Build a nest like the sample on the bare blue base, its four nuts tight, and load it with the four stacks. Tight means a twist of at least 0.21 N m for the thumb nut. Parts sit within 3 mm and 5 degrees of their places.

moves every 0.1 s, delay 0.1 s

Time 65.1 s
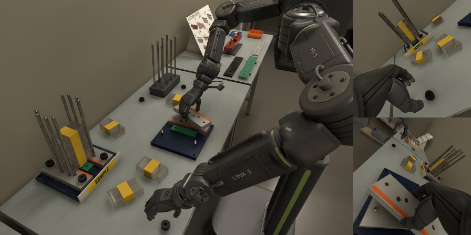C537 R519651453500600500425499434045t513511605i518568605m503569606r490568602l477566591e561571530 L497650341500600499596499472044t513489604i518433605m503433605r489432602l477430592e567549325

R484495471500483500500e484492467
R483495471500483500500e483489464
R482495471499484501500e485490462
R482497473499485501500e489497465
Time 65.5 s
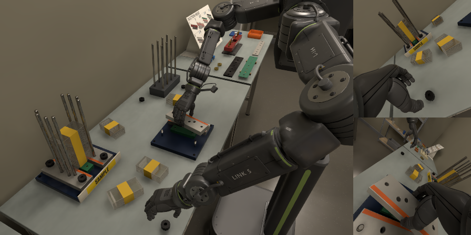C537 R513650442500600500440500420045t513511605i518568605m503569606r490568602l477566591e555568519 L497650341500600499596499472044t513489604i518433605m503433605r489432602l477430592e567549325

R484498477499486501500e496509470
R489501482500489501500e501518478
R493504487500491501500t503537488m500486496l501499500
R497507491500494501500
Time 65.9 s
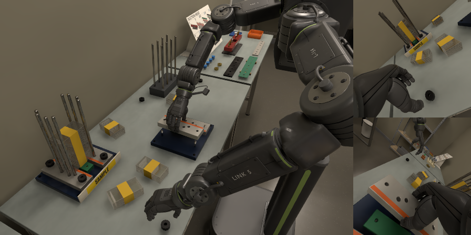C537 R507650434500600499455499411045t513511605i518568605m503569606r490568602l477566591e553570509 L497650341500600499596499472044t513489604i518433605m503433605r489432602l477430592e567549325

R498508495499496501500
R500506497e506517493
R501504499500499500500e506515495
R501501500500499500500e504510497
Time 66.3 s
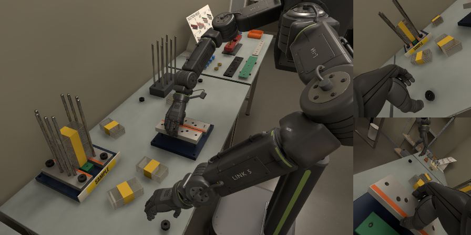C537 R505654431499600499460499408045t513510605i518568605m503569606r490568602l478565591e555576505 L497650341500600499596499472044t513489604i518433605m503433605r489432602l477430592e567549325

hold
hold
hold
hold
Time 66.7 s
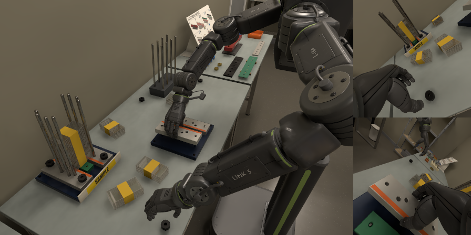C537 R505655431500600499461499408045t513510605i518568605m503569606r490568602l478565591e556579505 L497650341500600499596499472044t513489604i518433605m503433605r489432602l477430592e567549325

Rl499500500
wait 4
R502497500
Rl500499500
R502496500
hold
R502497501
hold
hold
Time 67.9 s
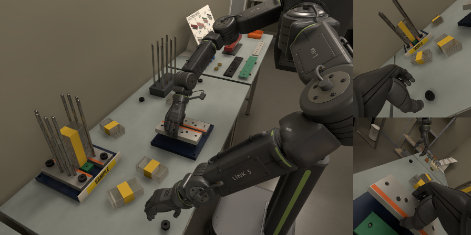C537 R505654431499600499461499408045t514510605i518568605m503569606r490568602l477565591e556578505 L497650341500600499596499472044t513489604i518433605m503433605r489432602l477430592e567549325

hold
R503498501500500501500
R503499501e503507500
R502500501e504510500
R502501501500500501500t501537488e505511498
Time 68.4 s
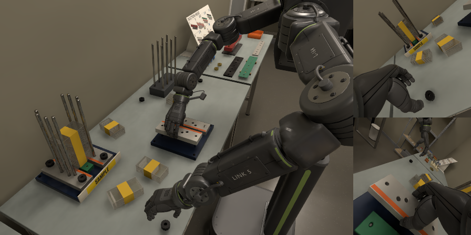C537 R505654431499600499461498408045t514510605i518568605m503569606r490568602l477565591e556579506 L497650341500600499596499472044t513489604i518433605m503433605r489432602l477430592e567549325

R502502501e504509498
R502501500e504508497
R502502500e504509497
R502501500e504508497
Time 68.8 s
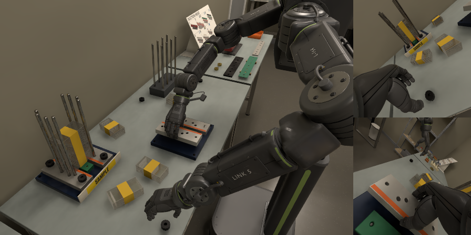C537 R505656431498600499461498408045t514510605i518568605m503569606r490568602l477565591e558582505 L497650341500600499596499472044t513489604i518433605m503433605r489432602l477430592e567549325

R502501501e504508497
R502501501e504507497
R502502501e504508496
R502502500e504508496
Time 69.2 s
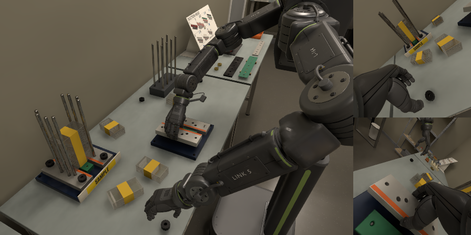C537 R505657431498600499461498408045t513510605i518568605m503569605r490568602l477565591e560585505 L497650341500600499596499472044t513489604i518433605m503433605r489432602l477430592e567549325

R502501500
hold
hold
hold
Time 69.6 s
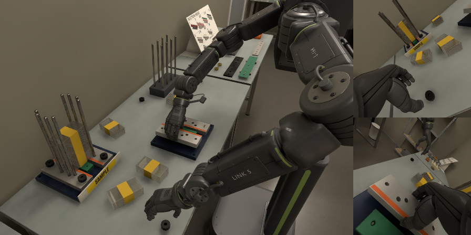C537 R505658431498600499461498408045t513510605i518568605m503569605r490568602l477565591e561587504 L497650341500600499596499472044t513489604i518433605m503433605r489432602l477430592e567549325

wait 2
R502498500
R502500500t500537488e503506496
R502501500e505509495
R502502501
R502502501
R502503500e504507494
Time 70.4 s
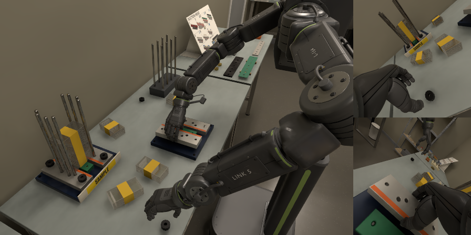C537 R505659431498600499461498408045t513510605i518568605m503569605r490568602l477565591e562590504 L497650341500600499596499472044t513489604i518433605m503433605r489432602l477430592e567549325

R502502500e505508493
R503502500e505508494
hold
hold
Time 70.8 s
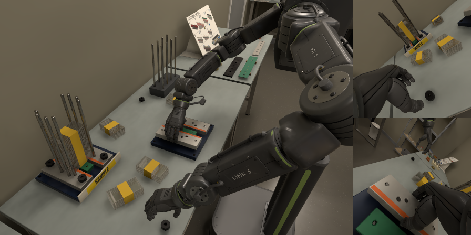C537 R505661431498600499461498408045t512510605i518568605m503569605r490568602l477565591e564592502 L497650341500600499596499472044t513489604i518433605m503433605r489432602l477430592e567549325

hold
hold
R502499501t500520497i500489499m501493498r500497500
Rt500499500i500499500m500499500r500499500l500499500
Ri500501500m500501500r500501500l500501500
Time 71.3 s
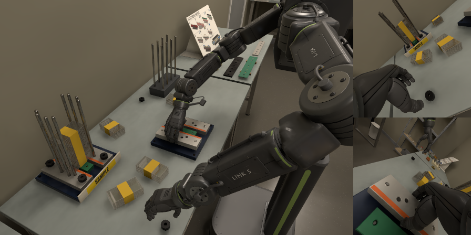C537 R505661431498600499461498408046t512510605i517569605m503569605r489568602l477565591e564593502 L497650341500600499596499472044t513489604i518433605m503433605r489432602l477430592e567549325

Rt500499500i500502500m500502500r500502500l500502500
Rt500500499i500502500m500502500r500503500l500504500
Rt500500499i500501500m500502500r500503500l500504500
Rt500493500i500507500m500508500r500508500l500508500
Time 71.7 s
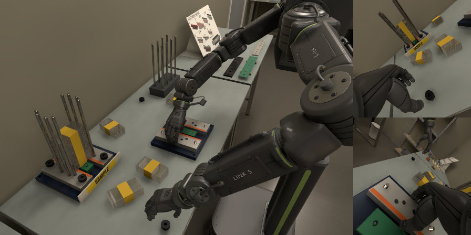C537 R506661431498600499461498408053t512506604i517572605m503572606r489571602l477568591e564593502 L497650341500600499596499472044t513489604i518433605m503433605r489432602l477430592e567549325

Rt501487500i500511500m501514499r500511500l500511498
Rt501487500i500511500m501510500
Rt501486499i500504500m501503500r500504500
Rt501486498i500498500m500497500
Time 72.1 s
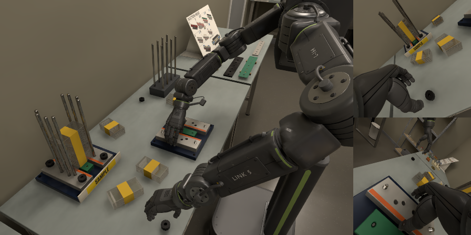C537 R505661430498600499461498408067t512504605i517584605m503584605r489581602l477579590e564593502 L497650341500600499596499472044t513489604i518433605m503433605r489432602l477430592e567549325

Rt501486497
Rt501485497
Rt501484496
Rt501482496
Rt501482496
Rt501481496
R503500504t501480495
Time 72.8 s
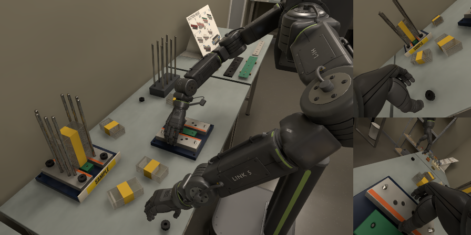C537 R505661430498600499461498408065t512503605i517581606m503581605r489581602l477580589e564593502 L497650341500600499596499472044t513489604i518433605m503433605r489432602l477430592e567549325

R503499504t501480494
Rt502479494
Rt502478494
Rt502482495
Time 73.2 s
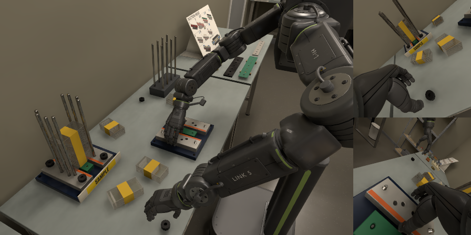C537 R505660430498600498461498408068t512500605i517581606m503581605r489581602l477580589e564593502 L497650341500600499596499472044t513489604i518433605m503433605r489432602l477430592e567549325

Rt499507502
Rt499514504
Rt499514504
hold
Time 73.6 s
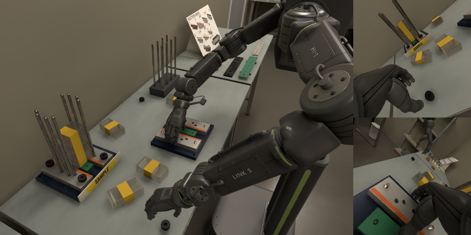C537 R506661431498600499461498408078t513490603i517581606m503581605r489581602l477580589e564593502 L497650341500600499596499472044t513489604i518433605m503433605r489432602l477430592e566549325

R501499500
hold
hold
hold
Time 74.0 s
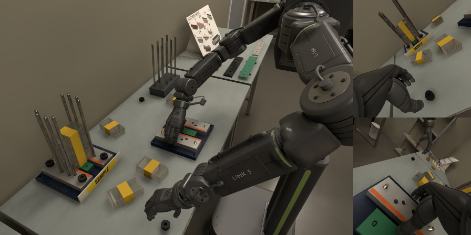C537 R506661431498600499461498408070t513498605i517581606m503581605r489581602l477580589e564593502 L497650341500600499596499472044t513489604i518433605m503433605r489432602l477430592e567549325

R501497500
R501494500
R501490500
R502486500
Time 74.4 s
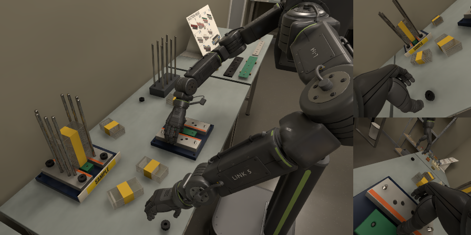C537 R505660430498600499461498408070t513498605i517581606m503581605r489581602l477580589e564592502 L497650341500600499596499472044t513489604i518433605m503433605r489432602l477430592e567549325

R502482501
R502479501
R502479501
R502481500
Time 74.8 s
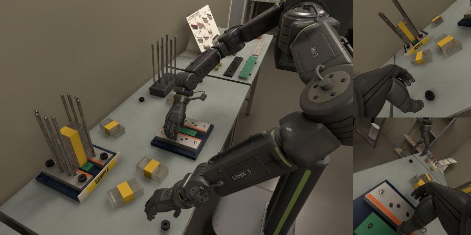C537 R505654431498600499461498408070t513498605i517581606m503581605r489581602l477580589e563590505 L497650341500600499596499472044t513489604i518433605m503433605r489432602l477430592e567549325

R502485500
R501489500
R501493500
R501497500
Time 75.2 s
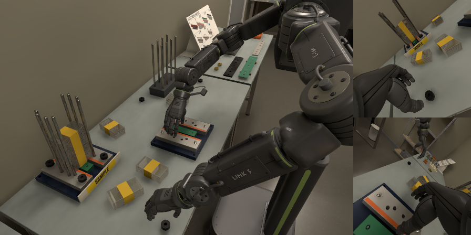C537 R505649431498600499461498408070t513498605i517581606m503581605r489581602l477580589e562589507 L497650341500600499596499472044t513489604i518433605m503433605r489432602l477430592e567549325

hold
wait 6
R502499502
hold
hold
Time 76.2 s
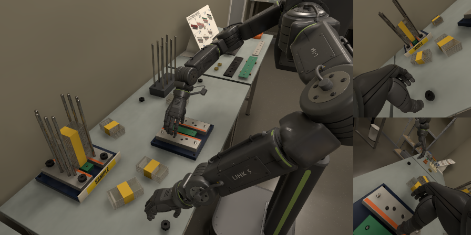C537 R505649430498600499461498408070t513498605i517581606m503581605r489581602l477580589e562588507 L497650341500600499596499472044t513489604i518433605m503433605r489432602l477430592e567549325

hold
hold
R504498507500501500500t500504500i500495500m500495500r500495500l500491502
R506496516500503500500t500510500i500490500m500489500r500489500
R510494529500507500500t500510500i500489500m500489500r500489500
